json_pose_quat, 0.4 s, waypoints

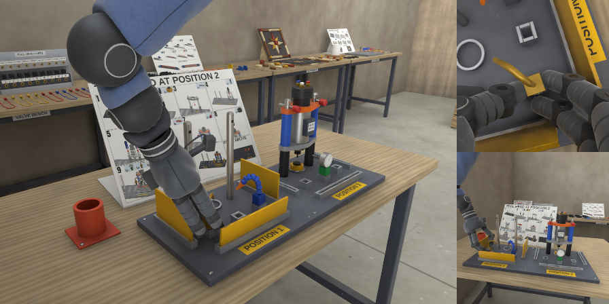R 700 33 854, 7 -44 -90, -98 14 -15, 8, tips 0 -17 176, 15 18 179, -15 9 176. Base. Camera 180 291 1213, 80 -48 -36, -51 -86 0
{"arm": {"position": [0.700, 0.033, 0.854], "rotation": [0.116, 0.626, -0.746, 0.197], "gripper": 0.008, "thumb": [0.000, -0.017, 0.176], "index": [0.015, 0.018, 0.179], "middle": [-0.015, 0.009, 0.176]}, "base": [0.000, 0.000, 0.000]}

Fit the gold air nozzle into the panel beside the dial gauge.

{"arm": {"position": [0.699, 0.032, 0.879], "rotation": [0.107, 0.613, -0.758, 0.195], "gripper": 0.000, "thumb": [0.000, -0.010, 0.173], "index": [0.015, 0.007, 0.175], "middle": [-0.015, 0.009, 0.175]}}
